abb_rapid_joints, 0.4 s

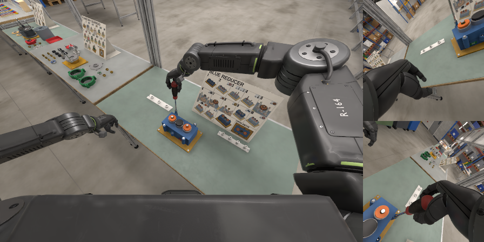R joints 99 18 -108 80 95 -41 10, 588 35 1148, -1 -2 -100, 60 80 -2, 37, tips 12 14 104, 20 64 106, 5 64 105, -8 33 54, -18 32 48. L joints 44 87 -71 127 42 -42 50, 421 324 1042, 0 0 -100, -99 17 0, 10, tips 13 -24 105, 13 -56 106, 5 -37 62, -9 -34 55, -18 -33 50. Torso joints 892. Base. Head 0 56. Camera 125 1 1550, 56 0 -83, 0 -100 0
T_ROB_R: MoveAbsJ [99.2,17.7,-108.5,79.8,95.4,-40.9,9.8], vmax, fine, tool0;
T_ROB_R: g_MoveTo 37.2;
T_ROB_R: Set_thumb [12.5,14.1,104.2];
T_ROB_R: Set_index [20.4,63.9,105.6];
T_ROB_R: Set_middle [5.4,63.9,105.1];
T_ROB_R: Set_ring [-8.3,33.2,53.9];
T_ROB_R: Set_little [-17.7,31.8,48.3];
T_ROB_L: MoveAbsJ [44.2,86.9,-71.0,126.9,41.8,-42.0,50.3], vmax, fine, tool0;
T_ROB_L: g_MoveTo 9.9;
T_ROB_L: Set_thumb [13.0,-23.7,105.0];
T_ROB_L: Set_index [12.7,-55.7,105.7];
T_ROB_L: Set_middle [5.4,-36.7,62.3];
T_ROB_L: Set_ring [-8.5,-33.9,55.3];
T_ROB_L: Set_little [-18.1,-33.2,49.7];
Set_torso [892.1];
Set_base [0.0,0.0,0.0];
Set_head [0.0,55.9];

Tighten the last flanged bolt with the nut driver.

T_ROB_R: MoveAbsJ [87.1,9.9,-89.7,52.2,120.2,-68.4,-63.0], vmax, fine, tool0;
T_ROB_R: g_MoveTo 25.6;
T_ROB_R: Set_thumb [12.5,22.1,104.1];
T_ROB_R: Set_index [20.4,57.9,105.5];
T_ROB_R: Set_middle [5.3,59.2,105.1];
T_ROB_R: Set_ring [-8.3,33.7,55.4];
T_ROB_R: Set_little [-17.7,32.4,49.7];
T_ROB_L: MoveAbsJ [44.1,87.0,-71.1,126.9,41.6,-41.8,50.5], vmax, fine, tool0;
T_ROB_L: g_MoveTo 9.6;
T_ROB_L: Set_thumb [12.8,-23.2,105.0];
T_ROB_L: Set_index [12.6,-55.4,105.7];
T_ROB_L: Set_middle [5.3,-36.0,61.7];
T_ROB_L: Set_ring [-8.6,-33.9,55.0];
T_ROB_L: Set_little [-18.1,-33.3,49.7];
Set_base [0.0,-0.1,0.0];
Set_head [-0.1,55.9];
